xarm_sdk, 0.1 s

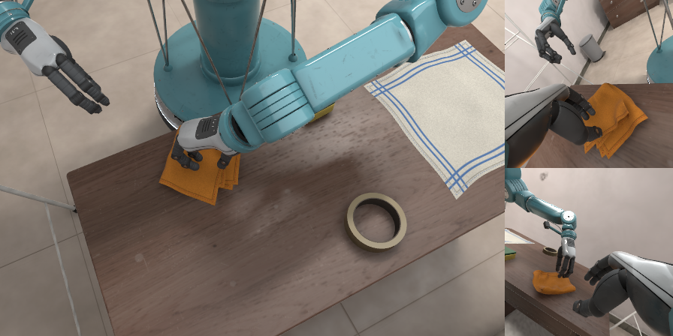R 430 -51 623, -2 54 -84, 61 67 41, 44, tips 15 17 125, 21 76 125, 4 76 125. L 446 139 542, 0 0 -100, -15 99 0, 27, tips 15 -27 125, 22 -68 126, 4 -69 126. Camera 711 302 1099, -44 -15 -89, -32 95 0
right.set_servo_cartesian([429.8, -50.6, 623.3, 153.8, -20.3, 147.2])
right.set_gripper_position(390)
right.move_thumb(15.0, 17.0, 124.7)
right.move_index(20.8, 75.8, 125.2)
right.move_middle(4.0, 76.3, 125.3)
left.set_servo_cartesian([446.1, 138.8, 542.0, -179.8, 0.1, -171.4])
left.set_gripper_position(237)
left.move_thumb(15.5, -26.9, 124.7)
left.move_index(21.6, -68.0, 126.1)
left.move_middle(3.8, -69.4, 126.1)

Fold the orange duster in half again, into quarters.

right.set_servo_cartesian([429.9, -50.7, 623.2, 153.8, -20.3, 147.2])
right.set_gripper_position(391)
right.move_thumb(14.9, 17.4, 124.6)
right.move_index(20.8, 76.0, 125.2)
right.move_middle(3.9, 76.5, 125.3)
left.set_servo_cartesian([439.3, 139.9, 550.9, -179.8, 0.0, -162.2])
left.set_gripper_position(388)
left.move_thumb(15.2, -17.3, 124.3)
left.move_index(20.7, -75.8, 125.3)
left.move_middle(3.9, -75.4, 125.2)
